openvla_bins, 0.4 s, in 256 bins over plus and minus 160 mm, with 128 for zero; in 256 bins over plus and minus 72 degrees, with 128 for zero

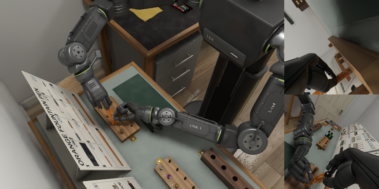R -131 29 891, 13 56 82, 58 63 -52, 15, tips 13 25 105, 20 52 105, 6 53 106, -8 34 56, -18 33 50. L -103 89 977, -90 41 -12, 41 75 -53, 0, tips 13 -36 103, 14 -48 105, 5 -37 58, -8 -34 52, -18 -34 47. Base. Camera 917, 0 -58 -81

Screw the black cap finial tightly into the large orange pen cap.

128 128 128 131 140 146 25 128 131 128 128 128 128 128 130 127 128 128 128 128 128 128 128 128 128 128 128 128 0 128 128 128 128 128 128 128 128 128 128 128 128 128 128 128 128 128 128
